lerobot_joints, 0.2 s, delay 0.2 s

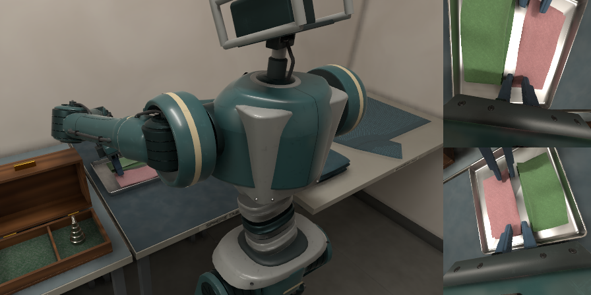R joints 66 -3 -79 33 -79 68 -62, 551 71 30, -14 53 -84, 99 0 -17, 20. L joints 80 27 -107 55 -71 71 -66, 547 204 25, -17 -17 -97, -99 1 17, 20. Torso joints 475. Base. Camera -458 453 718, 71 -48 -51, -54 -84 5
{"right_j1.pos": 66.4, "right_j2.pos": -2.8, "right_j3.pos": -78.6, "right_j4.pos": 32.6, "right_j5.pos": -79.5, "right_j6.pos": 67.6, "right_j7.pos": -61.9, "right_grip.pos": 18, "left_j1.pos": 79.6, "left_j2.pos": 27.0, "left_j3.pos": -107.0, "left_j4.pos": 54.9, "left_j5.pos": -70.9, "left_j6.pos": 71.4, "left_j7.pos": -66.2, "left_grip.pos": 18, "t1.pos": 475.0, "forward.pos": 0.0, "left.pos": 0.0, "turn_left.pos": 0.0}

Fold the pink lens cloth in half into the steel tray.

{"right_j1.pos": 67.5, "right_j2.pos": -3.7, "right_j3.pos": -78.1, "right_j4.pos": 30.7, "right_j5.pos": -79.1, "right_j6.pos": 68.2, "right_j7.pos": -62.8, "right_grip.pos": 24, "left_j1.pos": 80.4, "left_j2.pos": 26.7, "left_j3.pos": -106.4, "left_j4.pos": 54.0, "left_j5.pos": -70.7, "left_j6.pos": 72.2, "left_j7.pos": -66.9, "left_grip.pos": 24, "t1.pos": 475.0, "forward.pos": -0.2, "left.pos": 0.0, "turn_left.pos": 0.0}
